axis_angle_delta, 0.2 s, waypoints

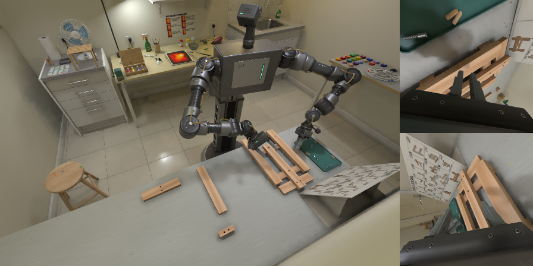R 506 9 147, 53 63 -57, -8 -63 -77, 68. L 471 234 79, 40 -42 -81, 78 -31 54, 16. Base. Camera 1031 -510 975, -67 15 -73, 23 97 -2

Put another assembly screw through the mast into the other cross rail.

right position: 0.0 0.0 0.0; rotation: 0.14 -0.49 0.86 0.1
left position: 1.0 2.4 -0.2; rotation: -0.19 0.36 0.91 23.0
base: 0.0 0.0 0.0
